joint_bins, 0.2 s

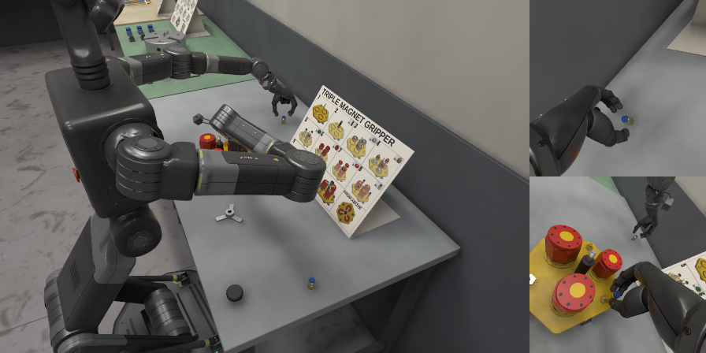R joints 74 19 -93 118 38 -75 68, 364 68 906, 0 0 -100, 80 60 0, 10, tips 15 33 124, 24 58 125, 6 57 124, -10 43 56, -22 42 51. L joints 79 31 -90 45 95 -41 -15, 684 270 872, 0 0 -100, -92 40 0, 41, tips 15 -19 125, 24 -74 126, 6 -75 125, -10 -40 66, -22 -39 59. Torso joints 318. Base. Camera -58 -759 1597, 41 65 -65, 85 -53 0

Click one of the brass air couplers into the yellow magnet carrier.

128 128 128 128 127 128 128 0 128 128 128 128 128 128 128 128 128 128 128 128 128 128 128 127 127 129 127 128 129 127 107 128 132 128 128 127 128 128 127 128 128 128 128 128 128 128 128 128 128 128
